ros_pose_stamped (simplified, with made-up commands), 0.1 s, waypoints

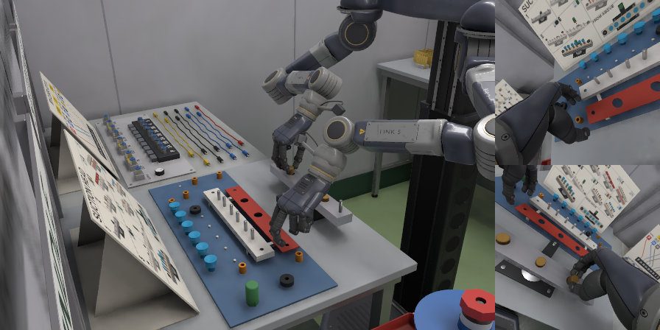R 384 -82 80, 0 0 -100, 100 0 0, 12, tips 15 32 124, 24 58 125, 7 60 125, -10 43 56, -22 41 51. L 520 158 54, 2 0 -100, -99 -15 -2, 58, tips 15 -10 124, 24 -83 126, 7 -83 125, -10 -40 66, -21 -39 59. Base. Camera 946 848 625, -38 -81 -45, -90 44 -3
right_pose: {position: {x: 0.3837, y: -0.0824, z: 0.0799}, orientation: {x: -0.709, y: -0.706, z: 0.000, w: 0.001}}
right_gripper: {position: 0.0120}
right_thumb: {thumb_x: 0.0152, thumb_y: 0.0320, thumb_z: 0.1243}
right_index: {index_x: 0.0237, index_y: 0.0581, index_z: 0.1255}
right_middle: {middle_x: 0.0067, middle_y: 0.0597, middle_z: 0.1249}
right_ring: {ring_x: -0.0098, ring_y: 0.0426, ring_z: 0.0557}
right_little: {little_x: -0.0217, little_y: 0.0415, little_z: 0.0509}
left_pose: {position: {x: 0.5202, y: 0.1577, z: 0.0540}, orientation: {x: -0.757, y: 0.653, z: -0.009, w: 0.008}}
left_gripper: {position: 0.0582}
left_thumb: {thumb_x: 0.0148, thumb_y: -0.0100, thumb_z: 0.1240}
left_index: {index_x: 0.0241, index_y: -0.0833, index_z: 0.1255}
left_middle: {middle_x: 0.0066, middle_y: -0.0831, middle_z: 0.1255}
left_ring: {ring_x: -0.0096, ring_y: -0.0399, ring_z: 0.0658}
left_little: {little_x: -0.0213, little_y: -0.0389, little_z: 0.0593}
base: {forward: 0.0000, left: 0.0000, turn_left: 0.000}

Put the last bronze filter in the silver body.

right_pose: {position: {x: 0.3828, y: -0.0797, z: 0.0799}, orientation: {x: -0.707, y: -0.707, z: 0.000, w: 0.001}}
right_gripper: {position: 0.0000}
right_thumb: {thumb_x: 0.0168, thumb_y: 0.0459, thumb_z: 0.1202}
right_index: {index_x: 0.0223, index_y: 0.0518, index_z: 0.1232}
right_middle: {middle_x: 0.0062, middle_y: 0.0536, middle_z: 0.1226}
right_ring: {ring_x: -0.0100, ring_y: 0.0426, ring_z: 0.0557}
right_little: {little_x: -0.0206, little_y: 0.0397, little_z: 0.0525}
left_pose: {position: {x: 0.5198, y: 0.1578, z: 0.0545}, orientation: {x: -0.755, y: 0.656, z: -0.009, w: 0.007}}
left_gripper: {position: 0.0573}
left_thumb: {thumb_x: 0.0148, thumb_y: -0.0100, thumb_z: 0.1245}
left_index: {index_x: 0.0241, index_y: -0.0837, index_z: 0.1255}
left_middle: {middle_x: 0.0065, middle_y: -0.0831, middle_z: 0.1254}
left_ring: {ring_x: -0.0097, ring_y: -0.0401, ring_z: 0.0650}
left_little: {little_x: -0.0214, little_y: -0.0399, little_z: 0.0580}
base: {forward: 0.0004, left: -0.0001, turn_left: 0.000}
